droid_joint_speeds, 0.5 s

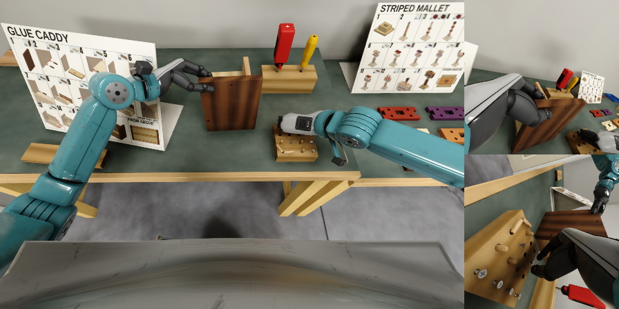R joints 43 53 -65 111 35 -33 -29, 500 -177 860, 63 -11 -77, 16 99 0, 6, tips 15 32 124, 16 62 125, 6 44 74. L joints 29 24 -23 105 59 -51 50, 526 56 992, -3 -89 -45, -100 1 4, 11, tips 16 -33 124, 21 -59 125, 5 -60 124. Torso joints 327. Base. Head 0 62. Camera 125 0 1363, 47 0 -88, 0 -100 0

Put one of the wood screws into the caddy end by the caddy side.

[-0.02, -0.02, -0.01, -0.05, -0.01, 0.04, -0.01, 0.94, 0.000, 0.000, 0.000, 0.000, 0.000, 0.000, 0.000, 0.000, 0.000, 0.00, 0.00, 0.00, 0.00, 0.00, 0.00, 0.00, 1.00, 0.000, 0.000, 0.000, 0.000, 0.000, 0.000, 0.000, 0.000, 0.000, 0.000, 0.000, 0.000, 0.000, 0.00, 0.00]
